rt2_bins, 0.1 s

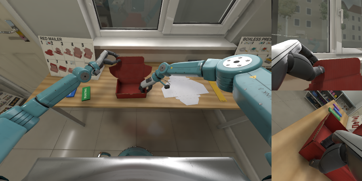R 538 -71 762, 0 -1 -100, -3 100 -1, 4, tips 15 39 123, 21 58 125, 3 58 123. L 633 104 969, 36 -81 -47, -82 -3 -58, 0, tips 19 -44 123, 20 -56 126, 4 -50 125. Base. Head 0 54. Camera 157 0 1309, 58 0 -81, 0 -100 0

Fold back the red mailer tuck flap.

0 128 128 128 128 128 128 255 128 128 128 128 128 128 128 128 128 126 128 126 129 103 128 255 128 128 128 128 129 127 128 128 128 128 128 128 128 128
